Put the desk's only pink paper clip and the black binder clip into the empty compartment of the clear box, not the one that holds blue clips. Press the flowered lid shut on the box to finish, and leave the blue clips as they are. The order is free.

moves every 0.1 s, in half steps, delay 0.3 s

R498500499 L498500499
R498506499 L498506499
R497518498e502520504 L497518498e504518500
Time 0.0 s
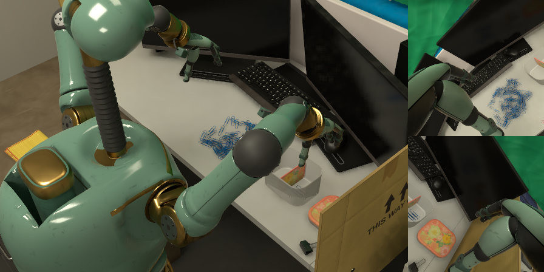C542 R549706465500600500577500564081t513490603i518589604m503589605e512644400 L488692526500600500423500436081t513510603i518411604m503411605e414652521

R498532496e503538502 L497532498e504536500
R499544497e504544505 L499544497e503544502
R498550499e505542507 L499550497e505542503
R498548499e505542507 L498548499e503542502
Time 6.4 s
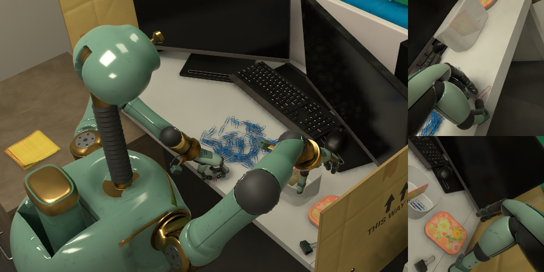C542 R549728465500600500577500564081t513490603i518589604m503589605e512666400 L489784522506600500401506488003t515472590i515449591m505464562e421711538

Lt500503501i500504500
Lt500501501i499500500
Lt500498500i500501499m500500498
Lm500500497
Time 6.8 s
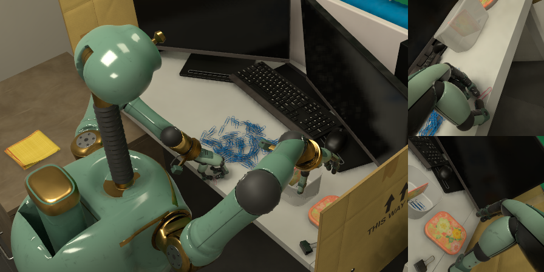C542 R549728465500600500577500564081t513490603i518589604m503589605e512666400 L490784522506600500401506488001t515473590i516456591m505464562e421711538

Lt500498500i500502499
Li500503499m500500497
hold
L498498499
L498492499t500498500m500500498
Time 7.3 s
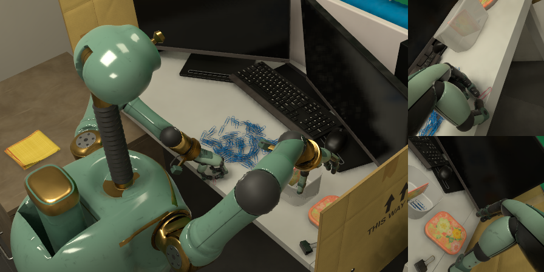C542 R549727465500600500577500564081t513490603i518589604m503589605e512666400 L489784522506600500401506488001t514472589i516455591m505464560e421711538

L498484499
L498480499t501496499i501503499
L498472499
L499460497
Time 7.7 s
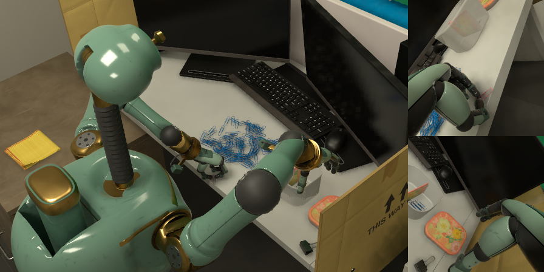C542 R549728465500600500577500564081t513490603i518589604m503589605e512666400 L489782522506600500401506488001t514473590i516456591m506463557e421710538

L514446496502496501500e509466496
L533436496501488503500
L550432494499482502500
L563432495499478502500
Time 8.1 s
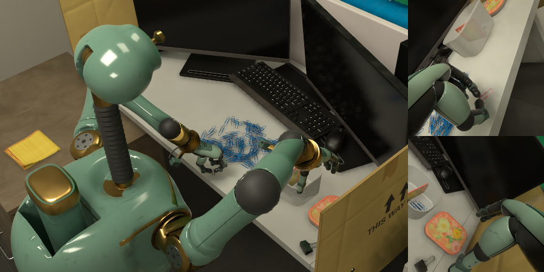C542 R549727465500600500577500564081t513490603i518589604m503589605e512666400 L490775522506600500401506488000t515472591i516456592m506463556e420706537

L575442495499476502500
L584460491499472502500
L591476490499468502500
L596488491500466500500
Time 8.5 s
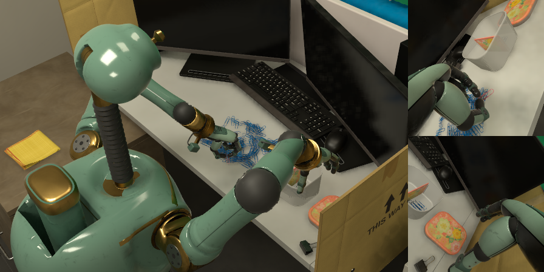C542 R549728465500600500577500564081t513490603i518589604m503589605e512665400 L504759521503600501404503472000t515472591i517456592m506463556e433693533

L591494490500468500500e593520452
L583496492500470500500
L567498495500476500500
L550500497501482498500
